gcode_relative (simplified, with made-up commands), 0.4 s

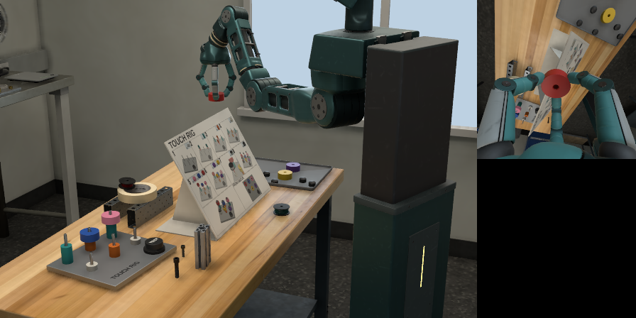R 650 -110 330, -1 0 -100, -96 -27 1, 43, tips 0 -31 152, 25 15 153, -25 15 152. Base. Camera -911 1210 780, 71 -64 -31, -67 -74 -1

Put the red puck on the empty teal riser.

G91 G1 X0.0 Y0.0 Z0.0 A0.0 B0.0 C0.0 S28.3
M100 (thumb) 0.0 0.6 -1.0
M100 (index) 1.0 0.0 -0.6
M100 (base) 0.0 0.0 11.7
